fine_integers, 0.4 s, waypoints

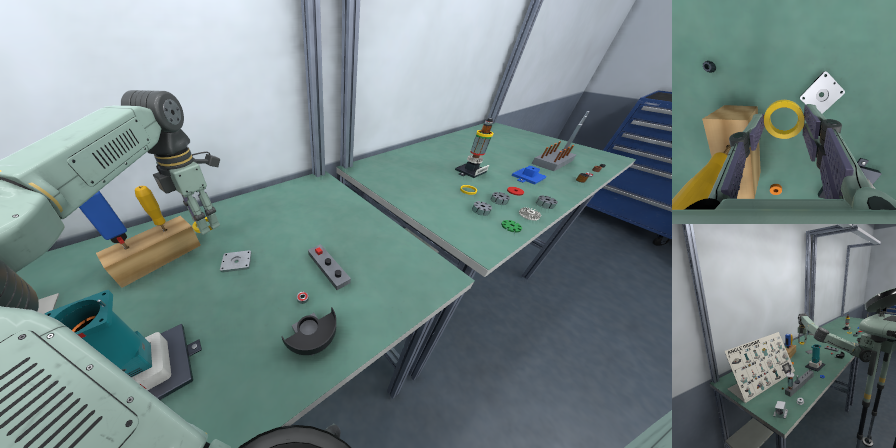R 796 85 114, 0 0 -100, -88 -48 0, 50. Base. Head -23 39. Camera 235 -33 478, 72 -30 -63, -39 -92 0
79569,8523,11351,-26978,16091,-79,4985,0,0,0,-3987,6795

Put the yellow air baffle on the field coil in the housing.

79559,8504,11378,-26977,16092,-82,4080,-9866,5343,-1,-3983,6795
